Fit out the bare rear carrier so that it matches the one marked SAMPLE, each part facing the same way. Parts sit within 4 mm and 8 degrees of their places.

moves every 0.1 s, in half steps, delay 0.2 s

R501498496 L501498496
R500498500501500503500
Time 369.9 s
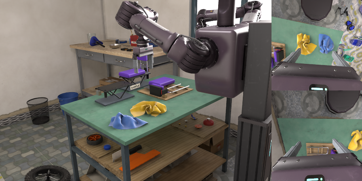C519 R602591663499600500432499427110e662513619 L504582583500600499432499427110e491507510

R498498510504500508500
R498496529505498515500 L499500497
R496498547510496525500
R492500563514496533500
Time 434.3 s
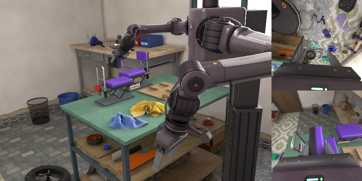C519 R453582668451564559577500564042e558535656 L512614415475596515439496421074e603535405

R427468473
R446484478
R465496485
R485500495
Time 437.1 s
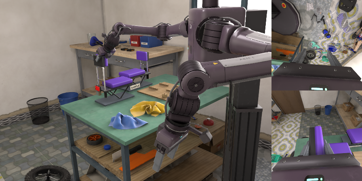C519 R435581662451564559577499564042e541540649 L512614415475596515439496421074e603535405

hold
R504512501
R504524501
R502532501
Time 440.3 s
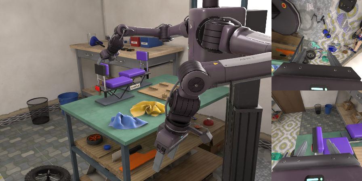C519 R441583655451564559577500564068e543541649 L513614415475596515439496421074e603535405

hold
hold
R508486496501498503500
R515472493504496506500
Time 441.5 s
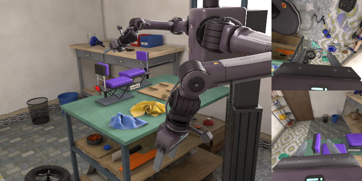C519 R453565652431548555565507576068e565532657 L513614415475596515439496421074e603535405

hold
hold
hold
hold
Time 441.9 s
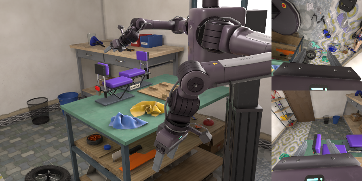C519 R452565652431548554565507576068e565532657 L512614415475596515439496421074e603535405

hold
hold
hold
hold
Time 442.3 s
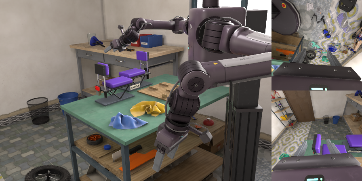C519 R453565652431548555565507576068e565532657 L513614415475596515439496421074e603535405

hold
hold
hold
hold
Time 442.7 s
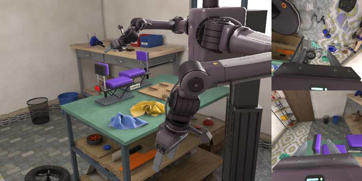C519 R453565652431548555565507576068e565532657 L513614415475596515439496421074e603535405

done
